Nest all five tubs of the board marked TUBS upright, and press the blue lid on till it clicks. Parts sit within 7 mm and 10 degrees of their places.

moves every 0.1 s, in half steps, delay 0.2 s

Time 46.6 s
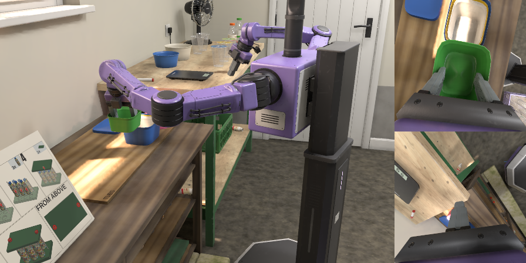C520 R536611727461591516563539432000e638571739 L430631631509593536597500477068e475594543

L531502628500504500500
L528506622501504501500
L524510604501504501500
L519510581
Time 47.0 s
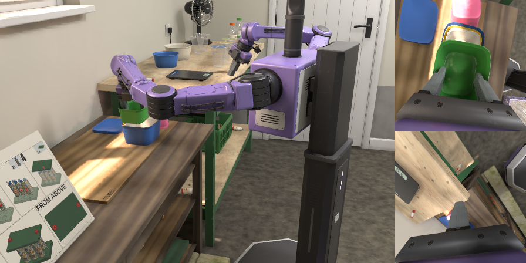C520 R536611727461591516563539432000e638571739 L436631655510593536597499474068e470594560

L510504546
L504502518
hold
hold
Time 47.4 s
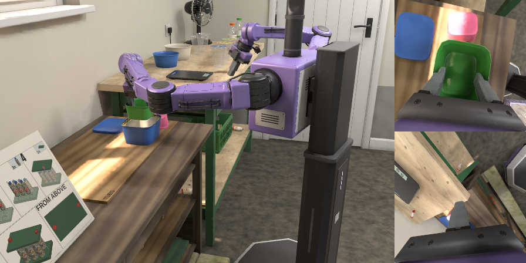C520 R536612727461591516563539432000e638571739 L440633669510593536596500473068e469594574

hold
hold
L499512499
L499528499501502499500
L497544500
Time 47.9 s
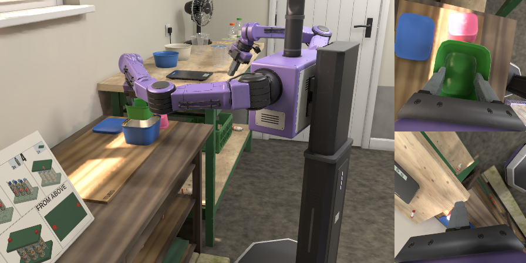C520 R536612727461591516563539432000e638571739 L439633669510593536596500473068e469594574

L497554500
L497562500
L499566499e504538502
L500562500e504534502
